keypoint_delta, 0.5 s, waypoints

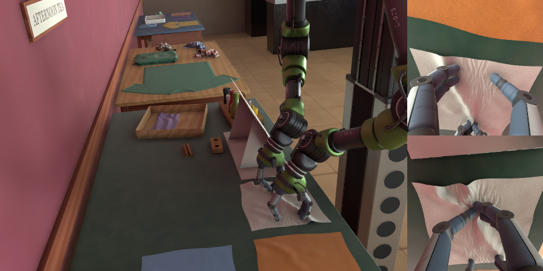R 178 724 1097, 2 100 0, 99 -2 12, 0, tips 0 -5 145, 12 5 148, -12 15 145. L 209 724 939, 1 100 0, -99 1 -13, 55, tips 0 36 146, 12 -35 147, -12 -36 146. Base. Camera 743, -3 42 90, 100 7 0

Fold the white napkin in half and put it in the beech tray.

R500501500t500507497i500490496m500499499 L500504500504500500495500499t500498500i500502500m500502500 B500500500
